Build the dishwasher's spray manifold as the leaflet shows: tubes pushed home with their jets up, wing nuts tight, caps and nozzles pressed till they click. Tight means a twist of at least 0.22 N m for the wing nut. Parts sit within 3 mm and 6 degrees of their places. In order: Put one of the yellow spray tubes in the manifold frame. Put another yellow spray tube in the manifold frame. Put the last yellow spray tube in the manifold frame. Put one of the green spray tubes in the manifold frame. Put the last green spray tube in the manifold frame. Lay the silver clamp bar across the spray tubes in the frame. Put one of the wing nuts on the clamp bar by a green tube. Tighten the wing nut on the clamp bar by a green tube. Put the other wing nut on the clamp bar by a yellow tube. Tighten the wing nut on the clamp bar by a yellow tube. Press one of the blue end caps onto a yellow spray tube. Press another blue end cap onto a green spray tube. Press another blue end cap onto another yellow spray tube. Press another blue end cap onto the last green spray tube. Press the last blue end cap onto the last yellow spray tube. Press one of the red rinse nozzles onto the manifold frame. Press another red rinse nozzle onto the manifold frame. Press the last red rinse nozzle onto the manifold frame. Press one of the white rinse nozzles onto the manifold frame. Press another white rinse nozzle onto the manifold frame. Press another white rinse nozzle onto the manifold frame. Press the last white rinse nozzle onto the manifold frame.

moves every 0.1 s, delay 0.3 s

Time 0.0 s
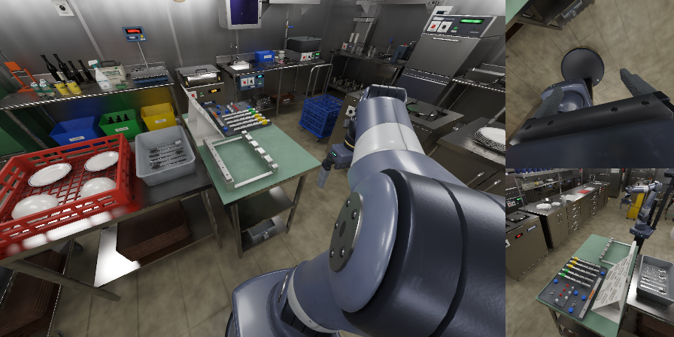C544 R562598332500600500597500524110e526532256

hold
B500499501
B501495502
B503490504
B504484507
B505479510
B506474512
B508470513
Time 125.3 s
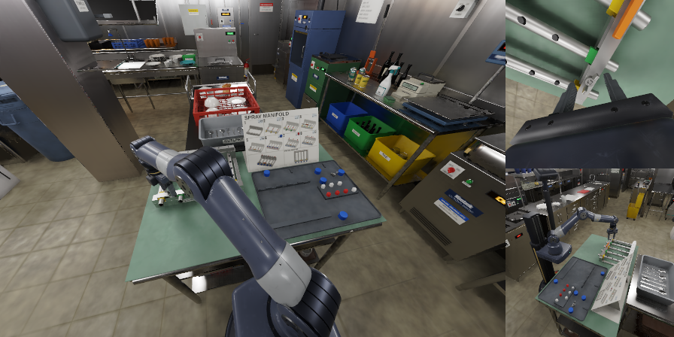C544 R408648360500600500589500454054e473568309

R501499499500447500500
R501500499500447500500
R501500499500447500500
R501499500500451500500
R501499499500470500500
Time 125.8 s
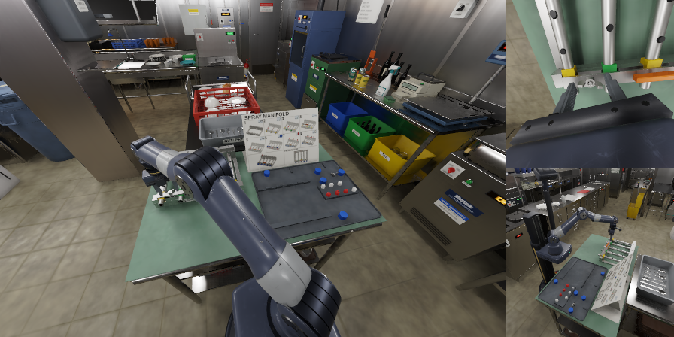C544 R408649360500600500587500550054e473568310

R502499499
R502499499500498500500
R501499500500500500460
R501499500500500500460
R501499499500500500460
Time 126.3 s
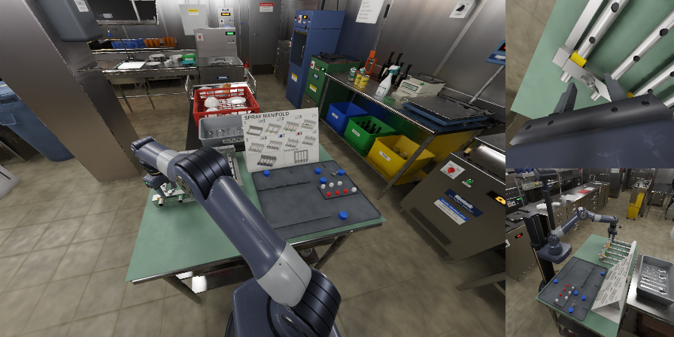C544 R408649360500600500537500593054e473568310

R501499499500500500460
R501499499
hold
hold
hold
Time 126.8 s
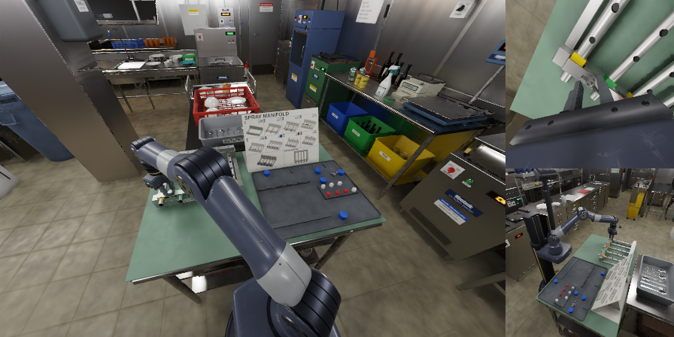C544 R408649360500600500537500593023e473568310

R501499499500502500500
R501499499500508500500
R501499499500515500500
R501499499500517500500
R501499499500515501500
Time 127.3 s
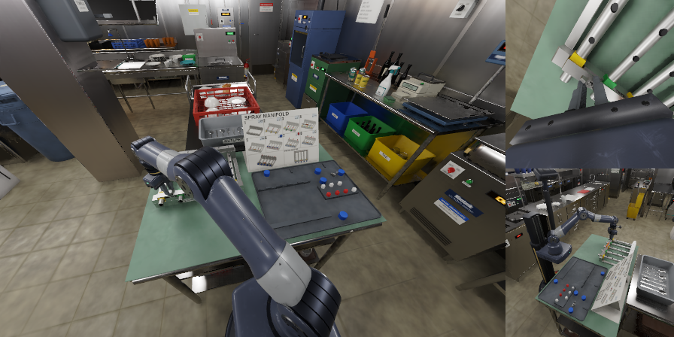C544 R408649360500600500539500592016e473568310

R501499499500510501500
R501499499500507500500
R501499499500506500500
R501499499500505500500
R501499499500505500500
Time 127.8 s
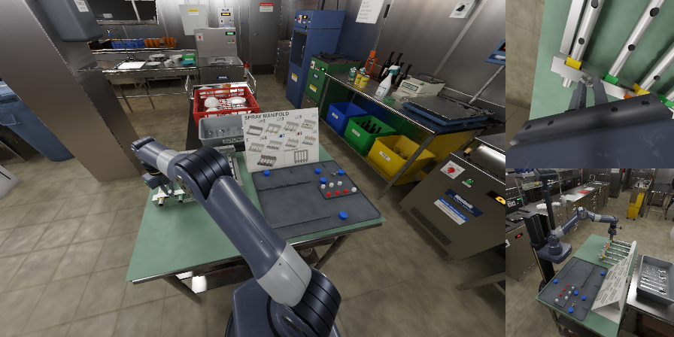C544 R408649360500600500559500581016e473568310

R501499499500506500500
R501499499500505501500
R501499499500504501500
R501499499500504500500
R501499499500504500500
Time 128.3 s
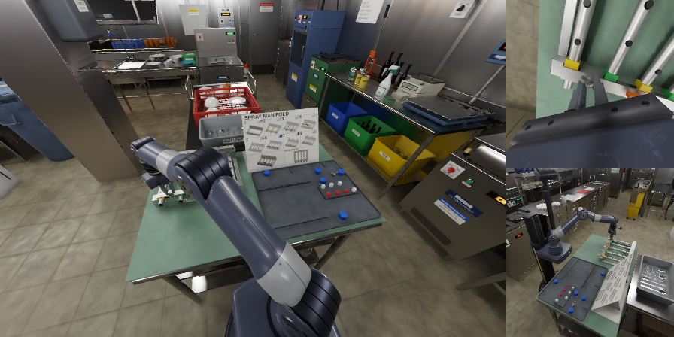C544 R408649360500600500565500576016e473568310

R501499499500499500500
hold
hold
hold
hold
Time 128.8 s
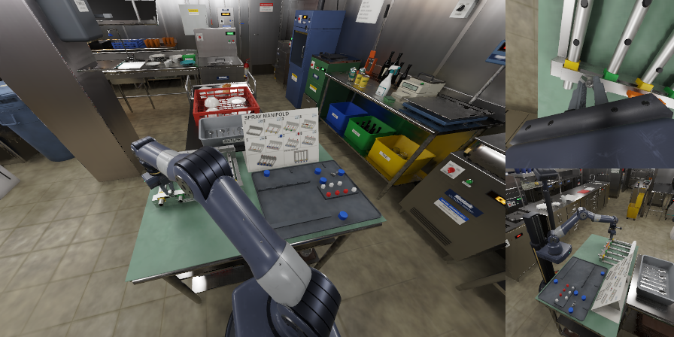C544 R408649360500600501568500574016e473568310

R501499499500503500500
R501499498500506500500
R501499498499508500500
R500499499499507501500
R500499499500505501500
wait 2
